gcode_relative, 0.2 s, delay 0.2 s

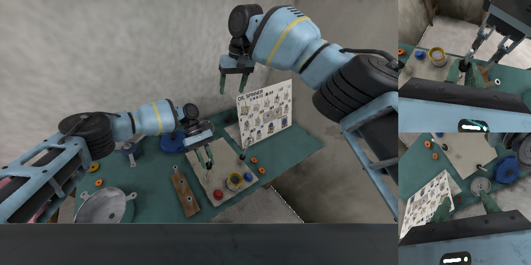R 621 -127 362, 0 0 -100, -12 99 0, 68. L 403 -34 174, -72 -38 -58, -46 89 0, 25. Base. Camera 146 0 633, 67 0 -74, 0 -100 0

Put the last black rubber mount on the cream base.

T2 G91 G1 X0.1 Y-1.0 Z-26.2 A0.0 B0.0 C0.0 S0.0
